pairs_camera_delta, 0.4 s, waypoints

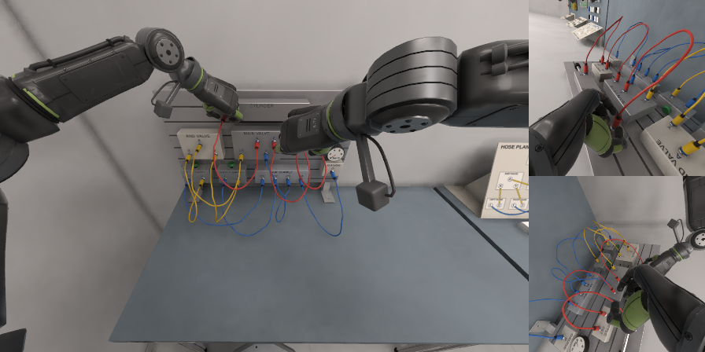R 85 -51 382, 26 10 96, -96 -5 27, 10, tips 17 29 106, 18 65 108, 6 43 74, -10 40 66, -21 39 60. L -117 -169 524, -13 14 98, -98 -19 -10, 13, tips 17 -27 106, 17 -66 108, 7 -44 74, -10 -40 65, -22 -40 59. Base. Head 0 40. Camera 1446, 0 -76 -65

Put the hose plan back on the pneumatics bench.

R: position x=+7 y=+1 z=+1 rotation rx=+0.0 ry=+0.2 rz=+0.1 grip=+1 thumb thumb_x=+0 thumb_y=+0 thumb_z=+0 index index_x=+0 index_y=+0 index_z=+0 middle middle_x=+0 middle_y=+0 middle_z=+0 ring ring_x=+0 ring_y=+0 ring_z=+0 little little_x=+1 little_y=+0 little_z=-1 | L: position x=+1 y=-6 z=-12 grip=+1 thumb thumb_x=+0 thumb_y=+1 thumb_z=+1 index index_x=+0 index_y=+0 index_z=+0 middle middle_x=-1 middle_y=+0 middle_z=+0 ring ring_x=+0 ring_y=+0 ring_z=+0 little little_x=+1 little_y=+1 little_z=+1 | base forward=+0 left=+0 turn_left=+0.0
